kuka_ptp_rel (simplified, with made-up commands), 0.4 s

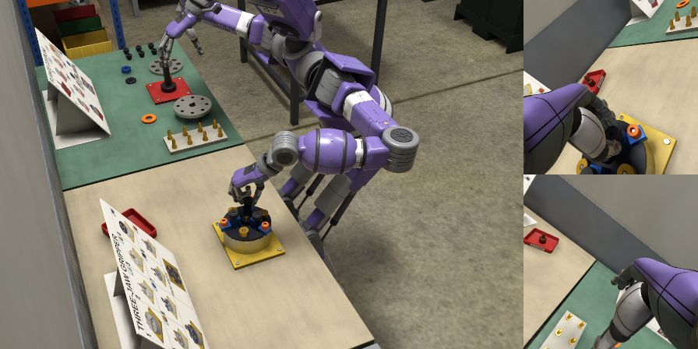R joints 133 49 -53 126 -94 113 -109, 422 -155 333, 0 0 -100, 100 0 0, 96, tips 15 -12 123, 21 106 124, 4 106 125, -13 107 122. L joints 145 95 -111 123 94 -57 -6, 424 325 122, -1 0 -100, -83 56 0, 18, tips 14 -30 124, 24 -63 125, 7 -64 125, -10 -42 57. Torso joints 365. Base. Camera 888 1447 1211, -32 -70 -64, -90 43 -2

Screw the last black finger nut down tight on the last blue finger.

L: PTP_REL {A1 -5.16, A2 -12.64, A3 1.69, A4 -19.33, A5 28.28, A6 -17.07, A7 -56.44}
L: GRIP(3.7)
